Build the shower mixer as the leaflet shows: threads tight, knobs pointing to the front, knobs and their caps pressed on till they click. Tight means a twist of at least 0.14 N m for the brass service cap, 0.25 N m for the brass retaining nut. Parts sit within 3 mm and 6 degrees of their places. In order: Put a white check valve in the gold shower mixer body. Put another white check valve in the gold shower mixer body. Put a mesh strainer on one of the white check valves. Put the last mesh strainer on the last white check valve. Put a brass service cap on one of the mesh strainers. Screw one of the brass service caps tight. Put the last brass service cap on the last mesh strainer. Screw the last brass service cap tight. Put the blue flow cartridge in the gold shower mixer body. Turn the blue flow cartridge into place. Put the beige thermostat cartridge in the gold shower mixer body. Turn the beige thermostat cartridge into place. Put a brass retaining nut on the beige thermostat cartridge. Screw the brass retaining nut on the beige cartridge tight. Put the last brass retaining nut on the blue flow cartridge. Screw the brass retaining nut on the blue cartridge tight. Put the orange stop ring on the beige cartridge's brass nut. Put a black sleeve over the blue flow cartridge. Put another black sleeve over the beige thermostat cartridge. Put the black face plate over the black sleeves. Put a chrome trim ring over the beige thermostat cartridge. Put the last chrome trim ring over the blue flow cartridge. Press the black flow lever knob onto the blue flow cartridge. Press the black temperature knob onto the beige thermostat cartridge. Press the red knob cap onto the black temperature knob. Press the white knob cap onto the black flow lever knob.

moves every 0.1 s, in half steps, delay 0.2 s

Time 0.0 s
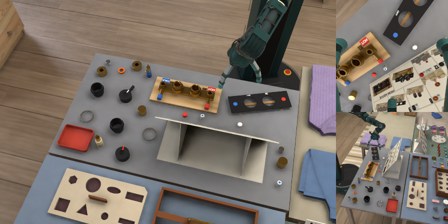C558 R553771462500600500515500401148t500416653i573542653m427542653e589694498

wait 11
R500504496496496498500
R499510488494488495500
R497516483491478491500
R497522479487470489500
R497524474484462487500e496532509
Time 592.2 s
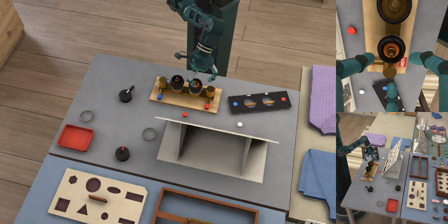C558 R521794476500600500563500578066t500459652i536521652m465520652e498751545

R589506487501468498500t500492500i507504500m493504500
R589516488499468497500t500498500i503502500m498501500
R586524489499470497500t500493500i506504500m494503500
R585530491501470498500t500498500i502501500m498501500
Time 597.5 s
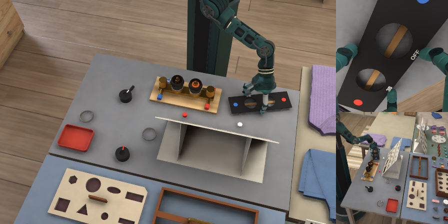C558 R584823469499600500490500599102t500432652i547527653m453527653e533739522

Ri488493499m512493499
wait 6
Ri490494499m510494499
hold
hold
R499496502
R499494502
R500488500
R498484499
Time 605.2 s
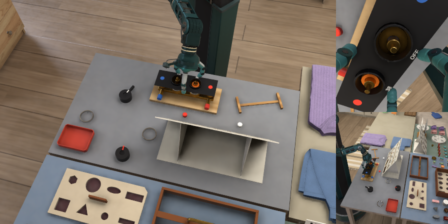C558 R506806484500600501525500597100t500431652i546526652m454527652e493749564

Ri495490499m505490499
Ri495490499m505490499
Ri495490500m505490500
R500502500t500514501i496494500m504494500
Rt500505501i499497500m501497500
Rt500499500i501500500m499500500
Rt500499500
Rt500499500i502501500m498501500
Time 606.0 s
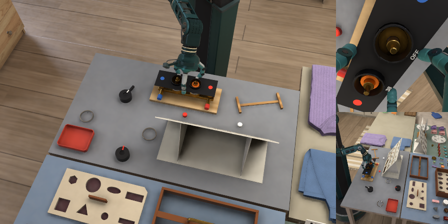C558 R507806484500600500525500597101t500431652i546527652m453527652e492749564

Rt500498500i502501500m498501500
R500500500t500496500i507504500m493504500
Rt500493500i515509500m486508500
Rt500492500i516509500m484509500
Rt500497501
Rt500502501
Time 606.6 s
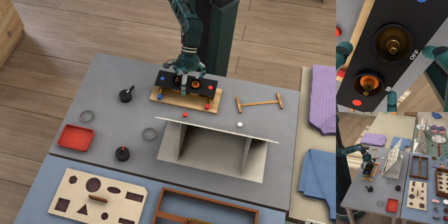C558 R507806484500600500525500597122t500423652i557533653m443533653e492749564

Rt500505501
hold
Rt500502500
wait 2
R500488500500502500500
R498472499
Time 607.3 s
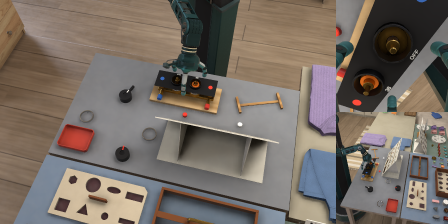C558 R507806484500600500525500597133t500425653i565537652m435537653e492749564

R495452497500504500500
R487440494500508500500t500502500i498499500m502499500
R466450483500514500500t500504500i496498500m504498500
R442470473500522500500t500507500i494496500m506496500
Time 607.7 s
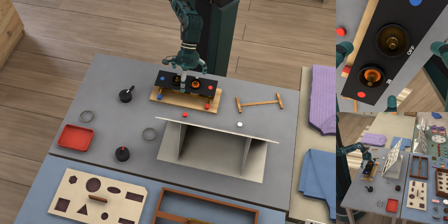C558 R506799484500600500527500596133t500425653i565537652m435537653e493749564

R424488464502526501500t500509500m504498500
R418498459502526501500t500509500i494497500m506497500
R414502457499526502500t500507500i491495500m509495500
R414504457499526502500t500505500i494496500m510494500
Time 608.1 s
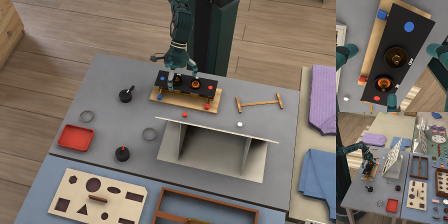C558 R493794478500600501542499591119t500434653i559534652m440534653e496750559

R420508454499524502500t500505500i491495500m510494500
R431514445499522502500t500506500m505497500
R443526436499522502500t500506500m504497500
R452534427499522502500t500507500i496497500m504497500
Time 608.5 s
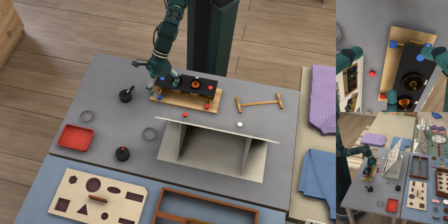C558 R477795468501600500557499582099t500441653i550529652m451528652e498751548

R456536422499520502500t500507500i496497500
R458534423499520502500t500507500i496497500m504497500
R460534424499520502500t500504500i496497500m504497500
R462536423499520502500t500505500i496497500m504498500
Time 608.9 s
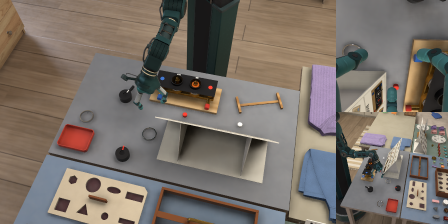C558 R466802453500600501569499572086t500449653i545526652m456526652e494749532

R474540427499518502500t500505500i496498500m504498500
R490546430499516502500t500505500i496498500m504497500
R516546441497512501500t500501500i499500500m501500500
R533544452497508501500t500504499i495497499m505497499
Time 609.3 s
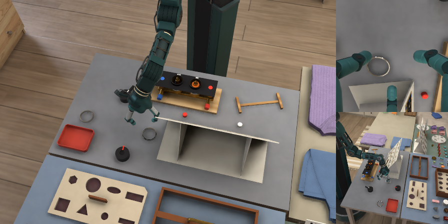C558 R460810438500600501578499562075t500455653i540523652m460523652e489744514

R530538470t500501500i498499500m502499500
R516528486t500503500i496498500m504498500
R504516497t500499500i499500500m500500501
hold
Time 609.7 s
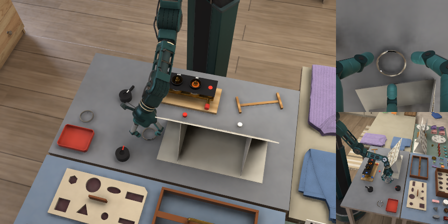C558 R465819429500600501581500558068t500458652i537521652m463521652e489737500

hold
hold
R502502501
R504504500
R506508496
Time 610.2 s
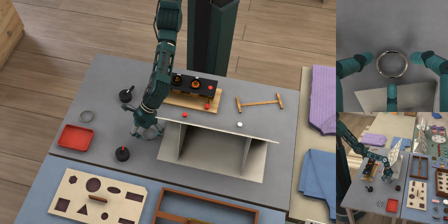C558 R465820429500600500581500558068t500458652i536521652m463521653e489736498

R507510495
R504510496
R501510498
R500512500
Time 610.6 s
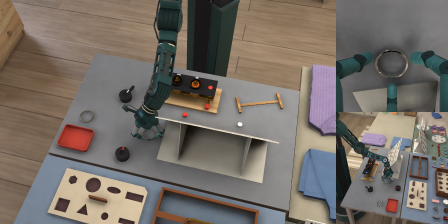C558 R466821428500600500581500558068t500458652i536521652m463521653e490734497

R500510500
R501506498
R500504500
R500504500
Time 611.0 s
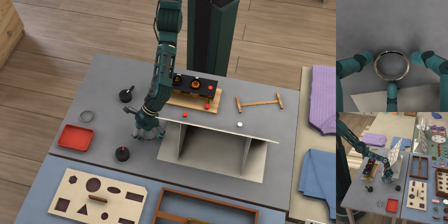C558 R466824428500600500581500558068t500458652i536521652m463521653e489733494

R500504500
R500504500
R500500500
hold
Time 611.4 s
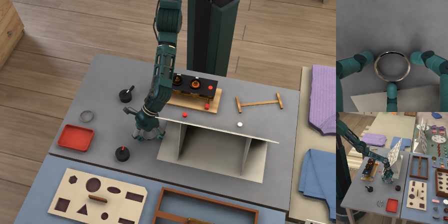C558 R466824428500600500581500558068t500458652i536521652m464521653e489732493

Rm499500499
hold
hold
hold
